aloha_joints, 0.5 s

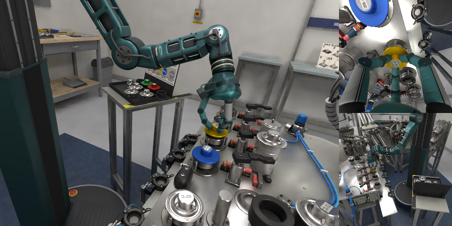R joints 17 27 85 -36 -89 -120, 528 -203 64, 6 -3 -100, -13 99 -3, 22, tips 0 -19 151, 17 10 151, -17 10 152. Torso joints 777. Base. Camera 314 -699 338, 13 89 -43, 99 -9 10
[0.289, 0.477, 1.483, -0.634, -1.561, -2.099, 0.15, 0.000, -0.019, 0.151, 0.017, 0.010, 0.151, -0.017, 0.010, 0.152, 0.777, 0.000, 0.000, 0.000]

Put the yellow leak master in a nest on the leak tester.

[0.289, 0.527, 1.365, -0.628, -1.558, -2.094, 0.05, 0.000, 0.000, 0.142, -0.005, -0.005, 0.137, 0.006, -0.005, 0.137, 0.777, 0.000, 0.000, 0.001]
